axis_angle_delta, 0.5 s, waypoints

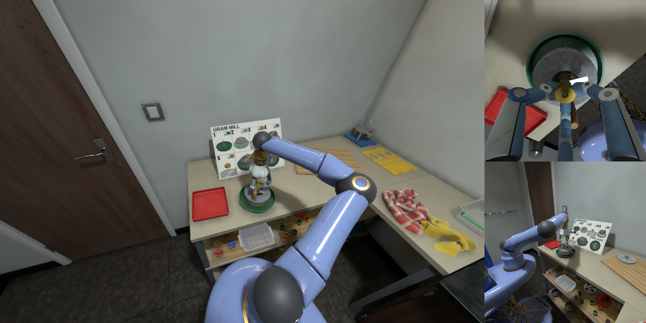R 448 -188 102, 0 0 -100, -100 2 0, 27, tips 0 -22 146, 18 11 146, -18 11 146. Base. Camera 17 113 682, 69 -35 -64, -45 -89 0

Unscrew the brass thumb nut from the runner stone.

position: 0.0 0.0 0.2; rotation: -0.41 -0.21 -0.88 0.3; gripper: 4.1; thumb: 0.0 -0.7 0.0; index: 0.6 0.4 0.0; middle: -0.7 0.4 0.0
base: 0.0 0.0 0.0
